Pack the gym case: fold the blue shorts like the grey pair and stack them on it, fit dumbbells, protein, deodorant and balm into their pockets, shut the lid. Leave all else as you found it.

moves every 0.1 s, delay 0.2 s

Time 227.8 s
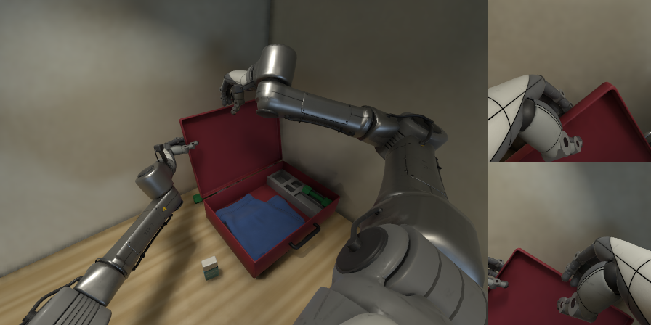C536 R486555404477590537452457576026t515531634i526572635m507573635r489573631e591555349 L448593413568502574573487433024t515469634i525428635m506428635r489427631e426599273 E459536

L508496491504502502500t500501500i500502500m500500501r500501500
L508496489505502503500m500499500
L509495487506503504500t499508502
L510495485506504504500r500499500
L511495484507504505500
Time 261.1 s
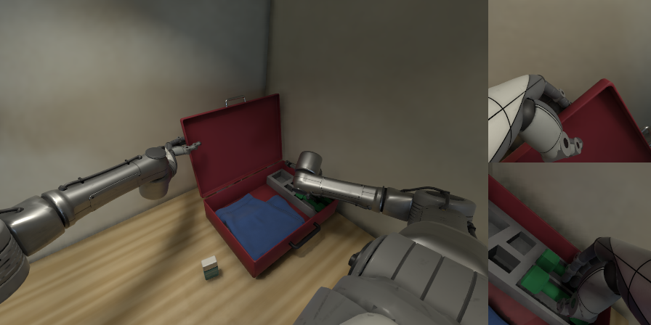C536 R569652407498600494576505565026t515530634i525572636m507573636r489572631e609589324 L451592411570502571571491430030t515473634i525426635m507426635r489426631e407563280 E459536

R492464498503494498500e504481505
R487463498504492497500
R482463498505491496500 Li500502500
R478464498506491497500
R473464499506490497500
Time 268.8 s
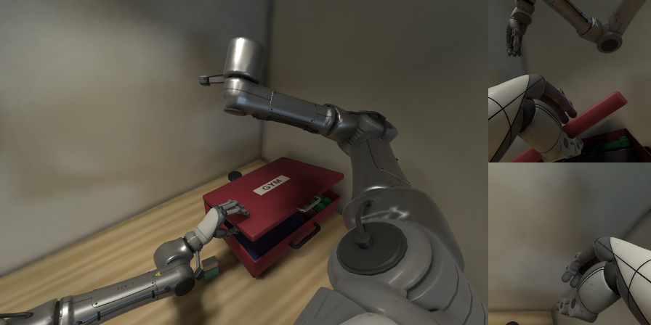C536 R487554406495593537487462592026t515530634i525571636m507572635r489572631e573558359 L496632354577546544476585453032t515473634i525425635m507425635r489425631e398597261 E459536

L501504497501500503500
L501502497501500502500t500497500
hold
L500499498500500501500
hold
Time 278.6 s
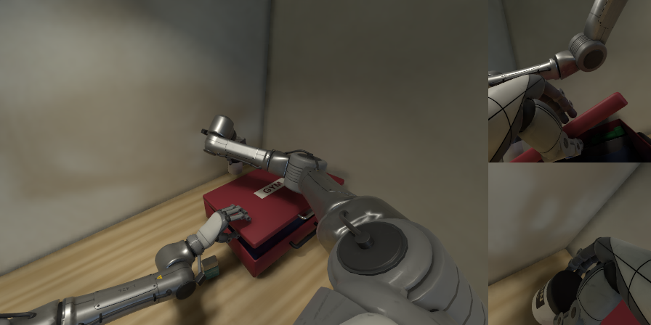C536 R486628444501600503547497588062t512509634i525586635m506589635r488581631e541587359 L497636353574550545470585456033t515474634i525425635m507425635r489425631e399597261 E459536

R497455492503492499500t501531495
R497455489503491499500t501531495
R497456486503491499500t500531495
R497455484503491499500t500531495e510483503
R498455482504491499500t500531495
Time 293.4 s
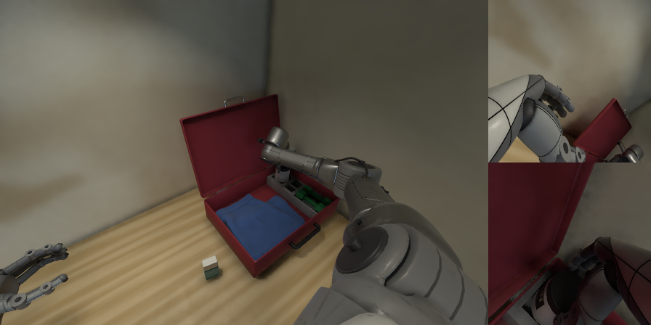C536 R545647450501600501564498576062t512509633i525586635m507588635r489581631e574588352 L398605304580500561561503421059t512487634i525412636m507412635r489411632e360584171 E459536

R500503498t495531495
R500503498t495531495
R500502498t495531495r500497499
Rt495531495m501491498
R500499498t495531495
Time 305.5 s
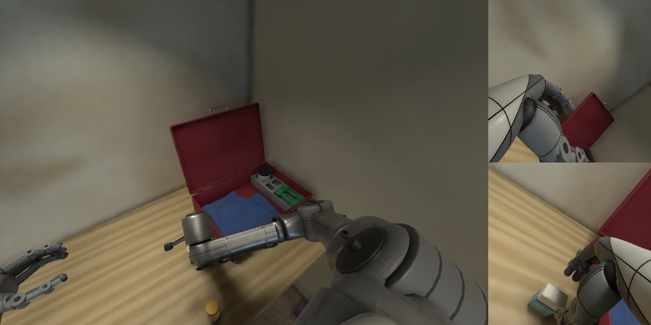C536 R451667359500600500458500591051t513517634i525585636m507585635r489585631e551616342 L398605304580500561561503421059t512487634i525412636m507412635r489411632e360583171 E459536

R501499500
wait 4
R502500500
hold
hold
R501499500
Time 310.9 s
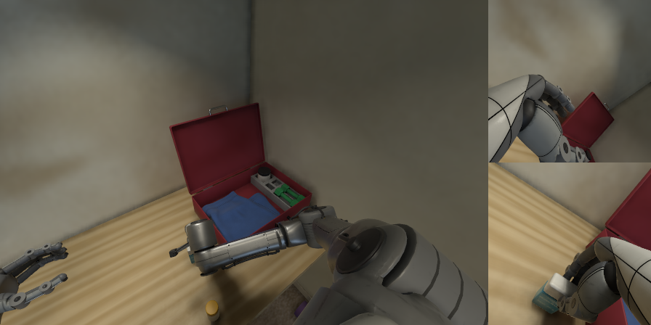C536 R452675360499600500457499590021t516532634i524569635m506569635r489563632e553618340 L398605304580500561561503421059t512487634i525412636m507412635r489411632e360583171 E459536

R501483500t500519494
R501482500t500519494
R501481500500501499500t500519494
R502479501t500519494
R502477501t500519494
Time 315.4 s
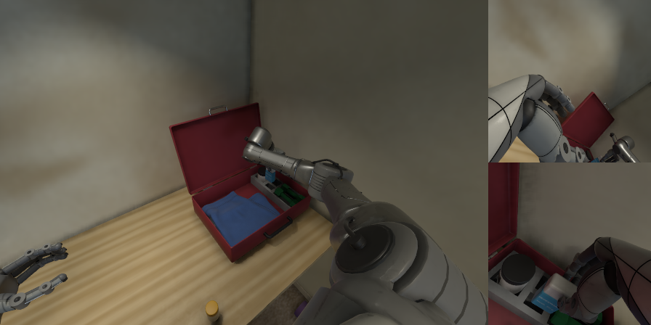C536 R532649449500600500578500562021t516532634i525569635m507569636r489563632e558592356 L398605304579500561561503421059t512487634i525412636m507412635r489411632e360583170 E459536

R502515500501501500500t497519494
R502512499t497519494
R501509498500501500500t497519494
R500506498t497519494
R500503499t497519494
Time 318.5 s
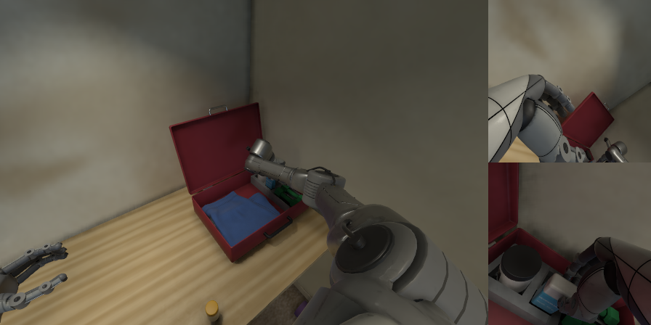C536 R534662451500600502579499561021t516532634i525569635m507569636r489563632e554597354 L398604304580500561561503421059t512487634i525412636m507412635r489411632e360583171 E459536

R499501499t496519494
R499502498t496519494
R500503498t496519494
R500502498t496519494
R500502498t496519494
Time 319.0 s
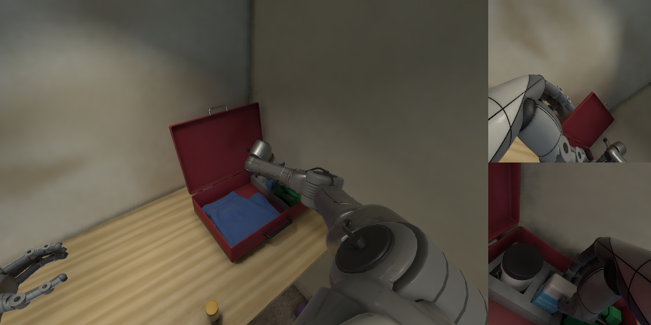C536 R533664451500600502579499561021t516532634i525568635m507569636r489563632e553598354 L398604304580500561561503421059t512487634i525412636m507412635r489411632e360583171 E459536

R500502498t496519494
R500503498t496519494
R500503499t496519494
R501503499t496519494
R501502499t496519494
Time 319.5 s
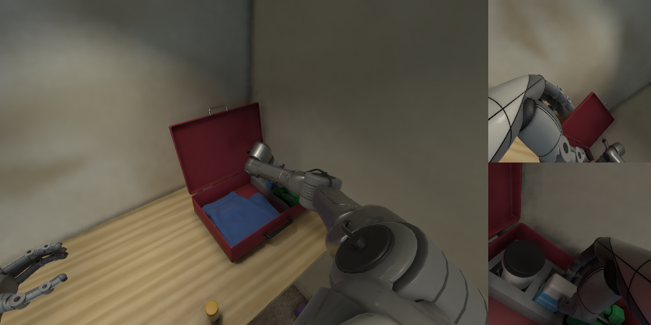C536 R533666450500600502579499561021t516532634i525568635m507569636r489563632e552599353 L398604304580500561561503421059t512487634i525412636m507412635r489411632e360583171 E459536

R500502498t496519494
R500502498t496519494
R500503498t496519494
R501503499t496519494
R501503499t496519494
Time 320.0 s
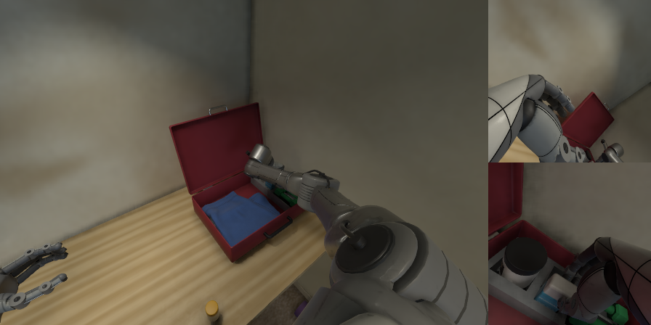C536 R533668451500600502579499561021t516532634i525568635m507569636r489563632e551600353 L398604304580500561561503421059t512487634i525412636m507412635r489411632e360583171 E459536

R501503498t496519494
R500503498t496519494
R501503498t496519494
R500502498t496519494
Rt496519494
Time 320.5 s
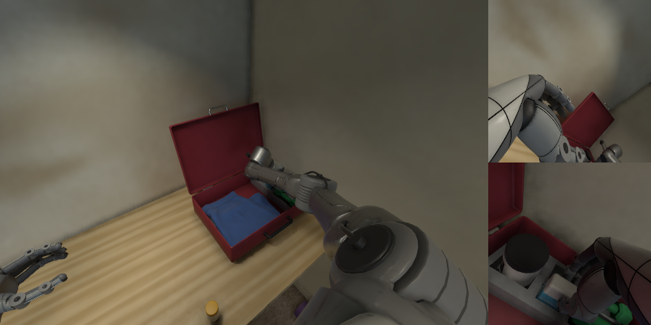C536 R534671451500600502579499561021t516532634i525568635m507569636r489563632e549601353 L398604304580500561561503421059t512487634i525412636m507412635r489411632e360583171 E459536

Rt496519494
Rt496519494
Rt496519494
R500500498t497513496i499492497m500495498
Rt499504499i500498499m500498499
Rt500499500i500501500m500501500
Rr500501500
Rt500499500i500501500m500501500r500502500
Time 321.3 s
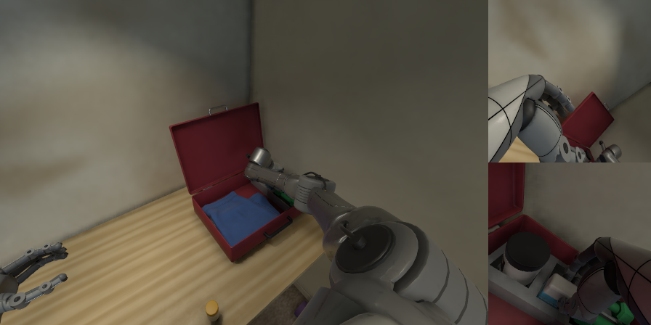C536 R534672451500600503579499561022t515531634i525569635m507569635r489563632e548601353 L398604304580500561561503421059t512487634i525412636m507412635r489411632e360583171 E459536

Ri500501500m500501500
Rt500497500i500503500m500504500r500504500
Rt499493500i500508500m500508500r500509500
Rt498491500i500510500m500509500r500515500
Rt499494500r500512500
Ri499503500r500508500
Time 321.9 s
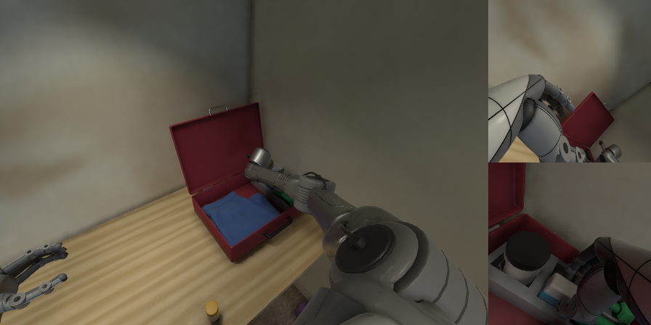C536 R534672451500600502579499561031t515527634i525573635m507574636r489568632e548601353 L398604304580500561561503421059t512487634i525412636m507412635r489411632e360583171 E459536

hold
hold
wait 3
R500497498
R500495498
R501492498
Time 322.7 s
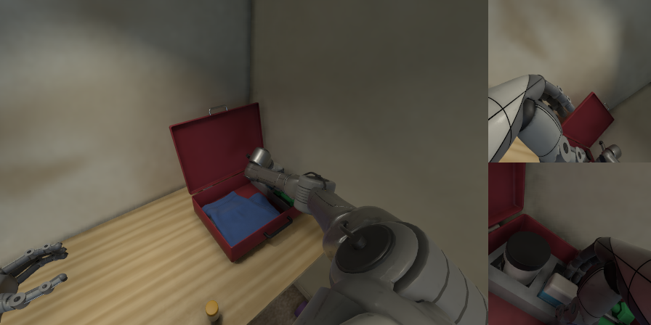C536 R534672451500600502579499561043t514521634i525580635m507581636r489581632e548601353 L398604304580500561561503421059t512487634i525412636m507412635r489411632e360583171 E459536

R501488498
R501485498
R500483499e504492504
R500484498
R500490498
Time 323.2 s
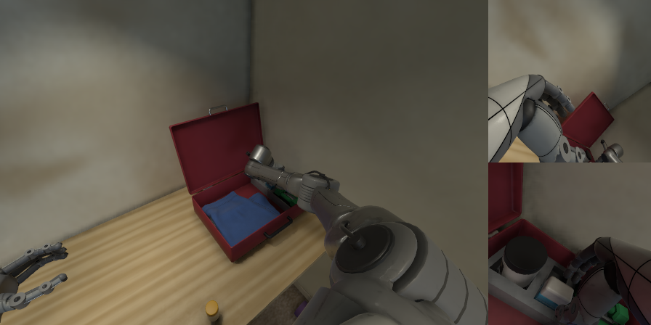C536 R534668450500600503579499561043t514521634i525580635m507581636r489581632e551600353 L398604304580500561561503421059t512487634i525412636m507412635r489411632e360583171 E459536

hold
R500498499
hold
hold
R500498498
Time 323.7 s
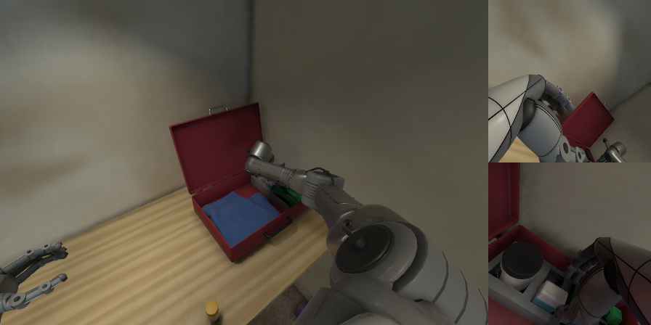C536 R534664450500600503579499561043t514521634i525580635m507581636r489581632e553598354 L398604304580500561561503421059t512487634i525412636m507412635r489411632e360583171 E459536

R500496498t499497500i500503500m500503500r500503500
R500494497500499499500t499493500i500507500m500507500r500507500
R499490496500498499500t498490500i500510500m500510500r500510500
R498486494499497500500
R497483491498495500500
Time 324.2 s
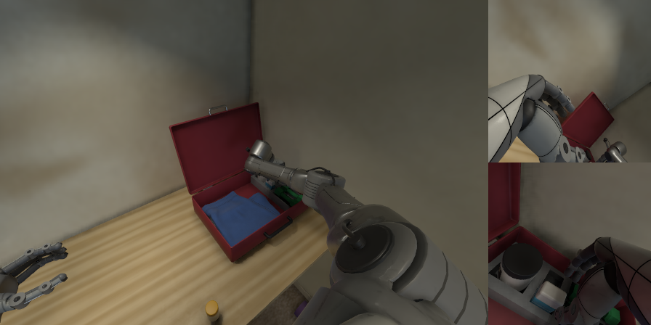C536 R533662450501600502579498562052t513517634i525585635m507585636r489586632e554598354 L398604304580500561561503421059t512487634i525412636m507412635r489411632e360583171 E459536

R495483487498493499500t500499500
R490484482499491498500
R485485477499489497500
R480487470499486497500e518496495
R477489465498484497500
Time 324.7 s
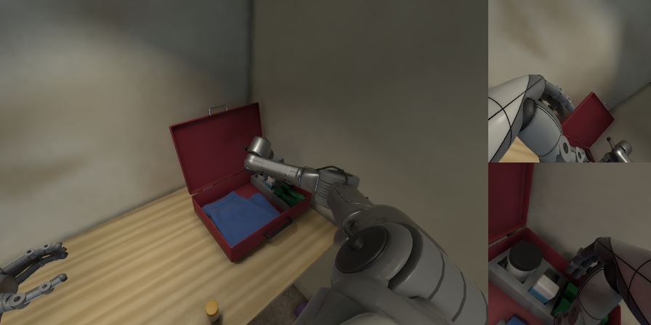C536 R530654444503600501570497571063t512511634i525591635m507591636r489592632e563596353 L398604304580500561561503421059t512487634i525412636m507412635r489411632e360583171 E459536

R477492462498483496500
R478495461499483496500
R479497461500484497500
R480499461500484497500e512500495
R481500460500484497500
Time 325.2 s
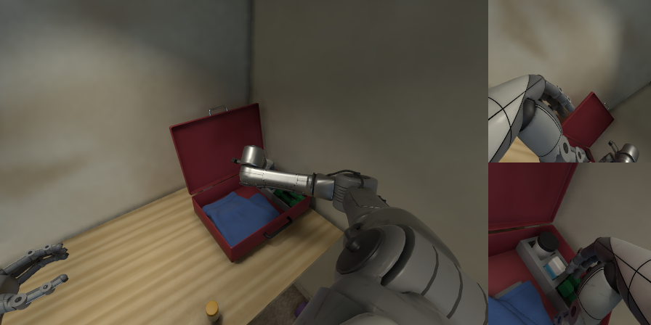C536 R518651426510600502546493588063t512511634i525591635m507591636r489592632e573596349 L398605304580500561561503420059t512487634i525412636m507412635r489411632e360584171 E459536

R482500459500484497500
R483502457500483496500
R484502458501483496500e508501496
R485503459501484497500
R485504460500484497500
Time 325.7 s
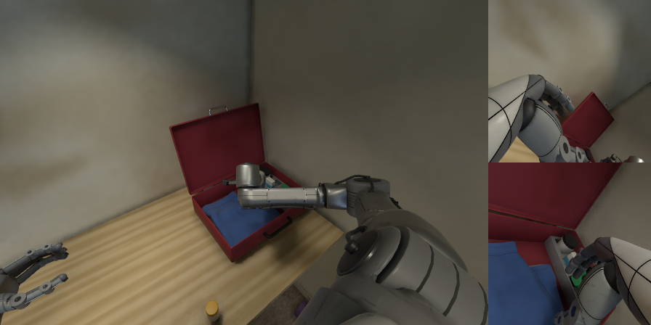C536 R509651404515599508517489598063t512511634i525591635m507591636r489592632e580596345 L398605304580500561561503421059t512487634i525412636m507412635r489411632e360584171 E459536

R486504458500483497500
R486503457500483497500e503503496
R486503457501484496500
R485503459501484497500
R485503460501486497500e495508497
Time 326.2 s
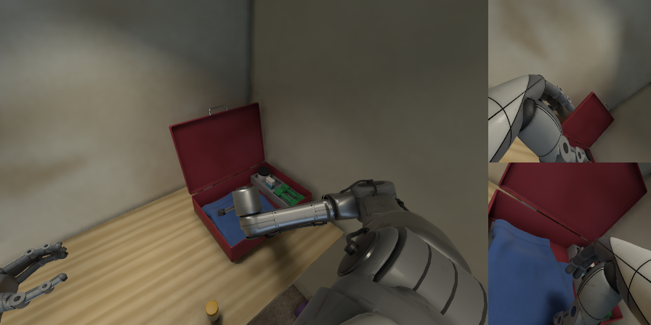C536 R501652383518597515486487598063t512511634i525591635m507591636r489592632e584597343 L398604305580500561561503421059t512487634i525412636m507412635r489411632e360583171 E459536

R485503459501488498500
R484505459501489499500
R483507458501489498500
R484508458502489498500e485520495
R484509457502489499500
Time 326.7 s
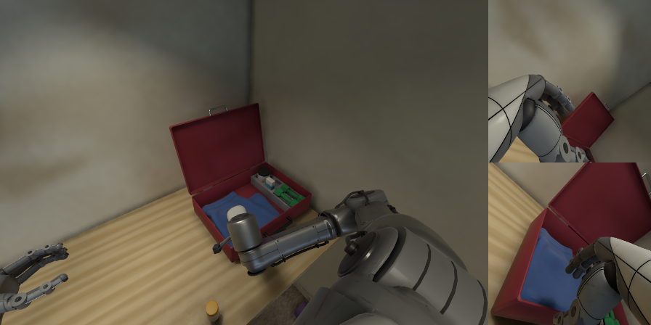C536 R493655362517596523463485592063t512511634i525591635m507591636r489592632e582603340 L398605305580500561561503421059t512487634i525412636m507412635r489411632e360584171 E459536

R485510458501490499500
R485511459501490498500e483520491
R485513459502489498500
R485515460502489499500
R486515461501490499500e483519490
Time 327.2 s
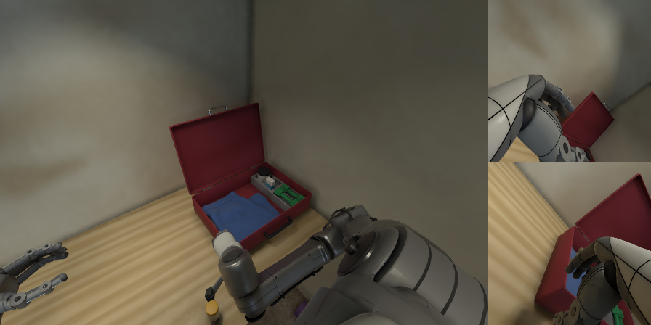C536 R484660340515594530445483582063t512511634i525591635m507591636r489592632e574615335 L398605305580500561561503421059t512487634i525412636m507412635r489411632e360584171 E459536

R486515463501490499500
R487515467501491499500
R489516470500494499500
R492516475499496500500e489512490
R494515480499496500500
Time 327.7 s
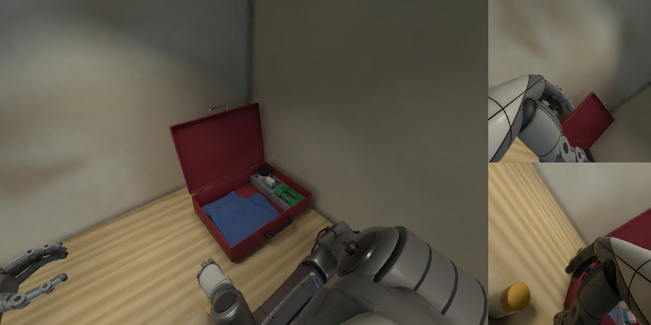C536 R476668321511593536431482570063t512511634i525591635m507591636r489592632e565625329 L398605305580500561561503421059t512487634i525412636m507412635r489411632e360583171 E459536

R496513486
R497511489500498501500
R498507493
R499504495
R500502497499499500500
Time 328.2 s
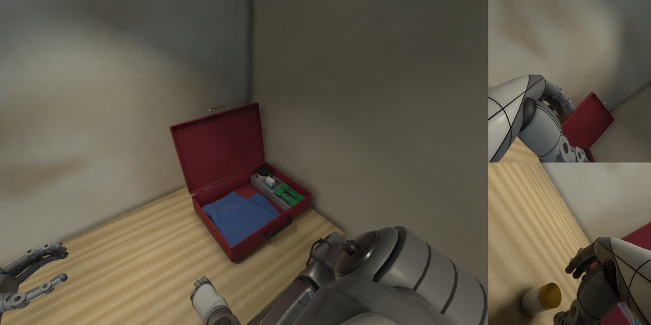C536 R473675312509593536427481566063t512511634i525591635m507591636r489592632e561630324 L398605305580500561561503421059t512487634i525412636m507412635r489411632e360583171 E459536

hold
R501499500500500500500
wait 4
R501500501
hold
hold
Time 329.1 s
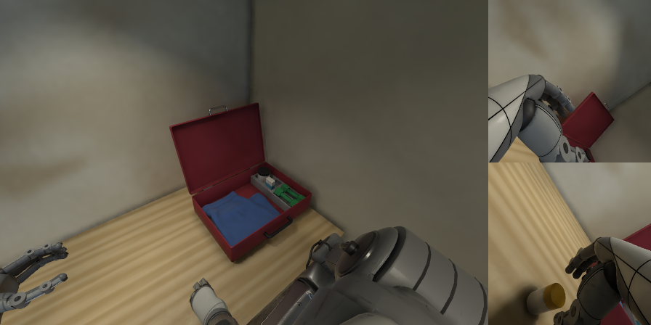C536 R472676311509593536427482566063t512511634i525591635m507591636r489592632e561631323 L398605305580500561561503421059t512487634i525412636m507412635r489411632e360583171 E459536

hold
R501501500t501504500i500497500m500496500r500497500
R501503500t500503500i500499500m500499500r500495500
R501505499t500501500m500499500r500499500
R501505499t500502500i500497500m500497500r500498500
R501505499t500506500i500496500r500498500
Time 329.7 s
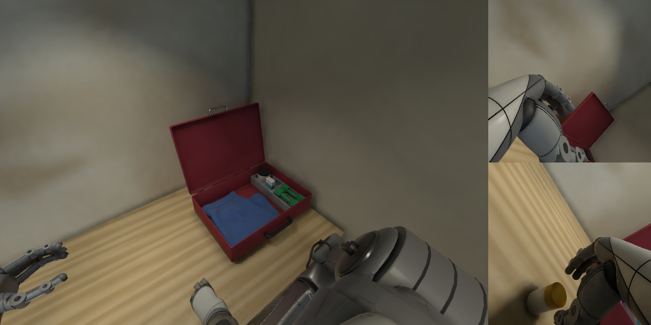C536 R472677312509593536427482566059t513514634i525589635m507589636r489588632e561631323 L398605305580500561561503421059t512487634i525412636m507412635r489411632e360583171 E459536

R501506500t500501500i500499500m500499500r500499500e498499502
R501506500t500501500i500499500m500499500r500499500
R501505500
R501505499
R501505499
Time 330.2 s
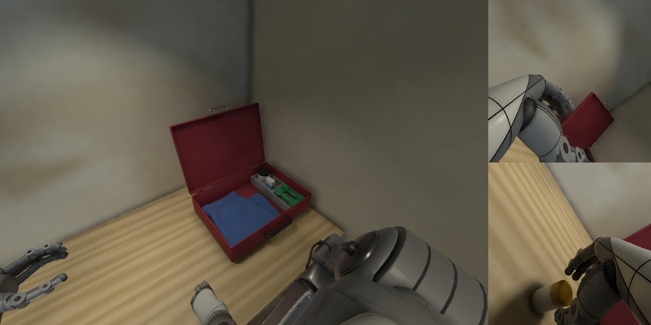C536 R472681312509593536427482566054t513516634i525587635m507587636r489587632e561631323 L398605305580500561561503421059t512487634i525412636m507412635r489411632e360583171 E459536

R501505500
R501505500
R501504500
R501503500
hold
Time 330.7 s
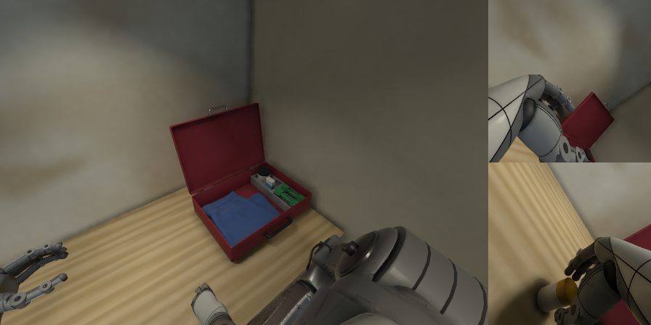C536 R472684312509593536427482566054t513516634i525586635m507586636r489587632e561631322 L398605305580500561561503421059t512487634i525412636m507412635r489411632e360583171 E459536

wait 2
Rt500503500i500497500m500496500r500497500
Rt501506500i500493500m500493500r500493500
Rt501509500i500490500m500490500r500490500
Rt502510500i500489500m500494500r500489500
Rt501503500i500495500m500494500r500494500
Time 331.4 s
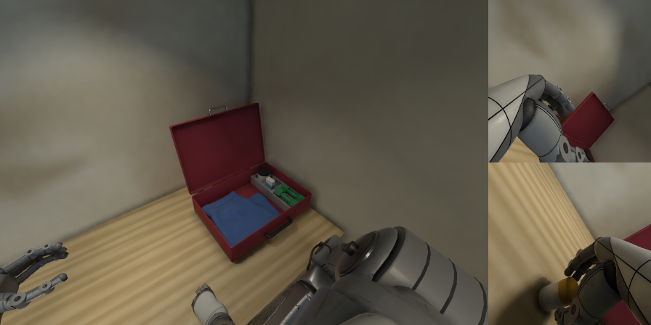C536 R472684312509593536427482566048t513519634i525583635m507583636r489584632e561631322 L398605305580500561561503421059t512487634i525412636m507412635r489411632e360583171 E459536

Rt500499500i500499500m500498500r500495500
Rt500505499i500497499m500497499r500497500
Rt501512497i500495498m500497498
Rt501515496i499494498m500496498
Rt501514497
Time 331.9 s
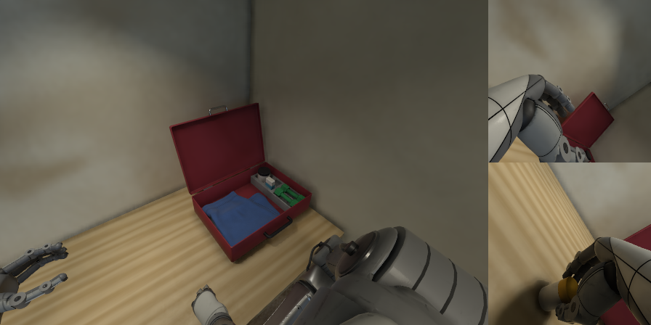C536 R472684312509593536427482566037t514523634i525576636m507576636r489573632e561631322 L398605305580500561561503421059t512487634i525412636m507412635r489411632e360583171 E459536

Rt501513498i499492499m500494499r500498500
Rt501513498
Rt501513498
Rt501513497
Rt501513497
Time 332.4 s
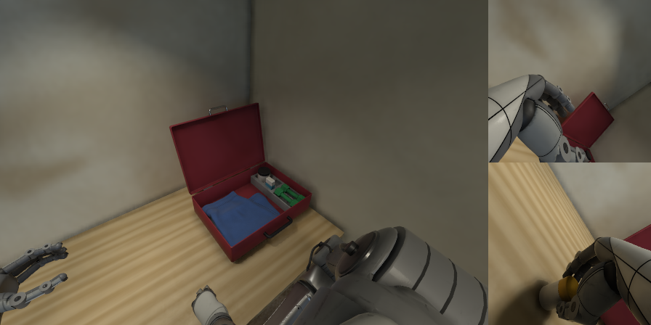C536 R472684312509593536427482566034t514525634i525575635m507576636r489570632e561631322 L398605305580500561561503421059t512487634i525412636m507412635r489411632e360583171 E459536

Rt501513497
Rt501513497i499492498
Rt501513497
Rt501513497
R501499500t501513497
R501497500t501513497
R501495500t501513497
R501493499t501514497
R501490499t501514497
R502486500t500514497e498497505
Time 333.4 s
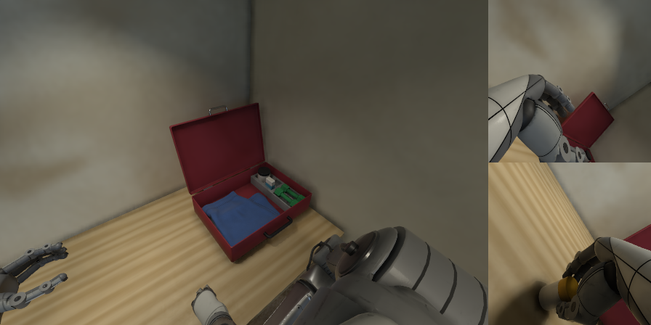C536 R472683312509593536427482566034t514525634i525575635m507576636r489570632e561631322 L398605305580500561561503421059t512487634i525412636m507412635r489411632e360583171 E459536

R502484500t500514497
R502483500t500514497
R502481500t500514497
R502480501t500514497
R503478504t500514497e499494508
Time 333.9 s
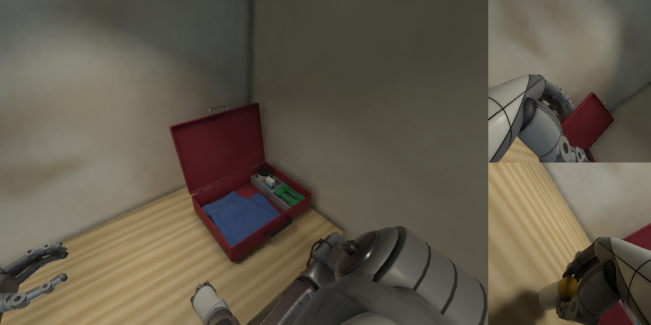C536 R473675312509593536427482566034t514525634i525575635m507576636r489570632e561630324 L398605305580500561561503421059t512487634i525412636m507412635r489411632e360583171 E459536

R505476509t500514497
R508474514t500514497
R510472519t500514497
R512471525t500514497e513478521
R515473529t500514497
